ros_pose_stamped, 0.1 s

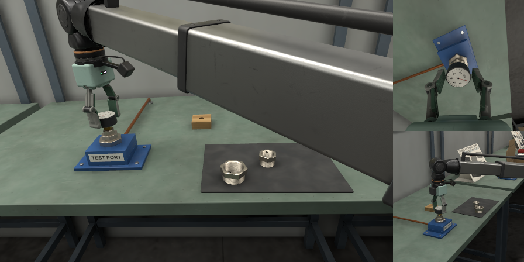R 715 -586 118, -1 0 -100, 33 94 0, 59. Base. Camera 443 -16 354, 8 -89 -44, -100 -6 -6
pose: {position: {x: 0.7154, y: -0.5859, z: 0.1185}, orientation: {x: -0.168, y: -0.986, z: 0.001, w: 0.002}}
gripper: {position: 0.0586}
base: {forward: 0.0000, left: 0.0000, turn_left: 0.000}

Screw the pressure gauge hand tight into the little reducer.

pose: {position: {x: 0.7155, y: -0.5860, z: 0.1184}, orientation: {x: 0.136, y: -0.991, z: 0.001, w: 0.002}}
base: {forward: -0.0002, left: 0.0000, turn_left: 0.000}
